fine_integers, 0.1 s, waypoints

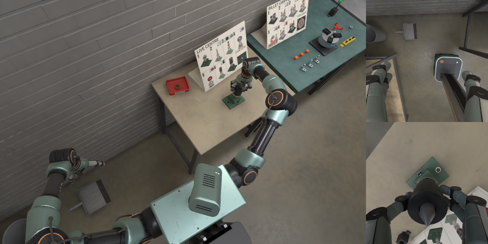R 497 -583 136, 0 0 -100, 57 82 0, 46, tips 0 -32 145, 12 30 146, -12 31 146. L 410 361 230, 0 0 -100, 0 -100 0, 126, tips 0 75 145, 12 -74 147, -12 -74 147. Base. Camera 37 102 1248, 35 -23 -91, -48 -88 4
49741,-58263,13558,-9392,-29969,-6,4558,0,-3202,14484,1151,3004,14615,-1152,3127,14625,40975,36074,23012,-31402,-1,16,12610,0,7514,14544,1152,-7409,14653,-1152,-7409,14653,0,0,0

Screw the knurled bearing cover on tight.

50022,-58269,13636,-19021,-24989,-5,3141,0,332,13047,1152,338,13736,-1152,257,13734,41010,36118,22980,-31413,0,15,12610,0,7515,14544,1151,-7410,14652,-1152,-7410,14652,11,5,-5
